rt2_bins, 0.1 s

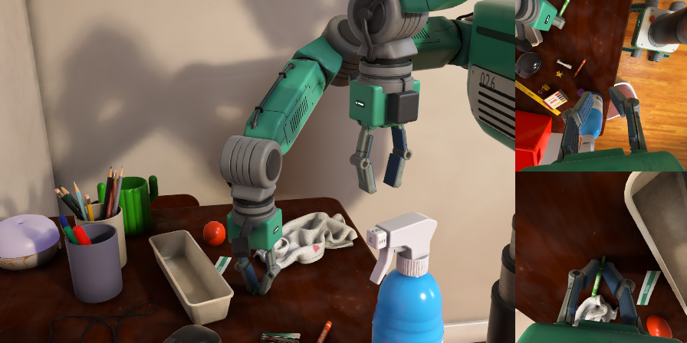R 550 95 11, -3 -5 -100, 85 -53 0, 8. L 395 222 232, 0 0 -100, -93 -36 0, 28. Base. Camera 620 923 515, -8 -93 -35, -99 10 -3

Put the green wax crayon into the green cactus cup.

0 128 128 131 128 128 128 255 128 128 128 128 128 128 194 128 128 128
